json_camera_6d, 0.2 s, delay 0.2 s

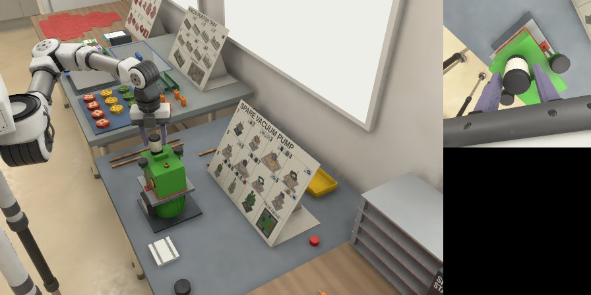R -204 -21 1195, 3 80 60, 100 -5 1, 46. Base. Camera 953, -3 -80 -60
{"arm": {"position": [-0.204, -0.021, 1.195], "rotation": [-0.038, -0.597, 0.801, 0.999, -0.048, 0.011], "gripper": 0.046}, "base": [0.000, 0.000, 0.000]}

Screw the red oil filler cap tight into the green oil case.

{"arm": {"position": [-0.205, -0.048, 1.175], "rotation": [-0.037, -0.598, 0.801, 0.999, -0.048, 0.011], "gripper": 0.046}, "base": [0.000, 0.000, 0.000]}
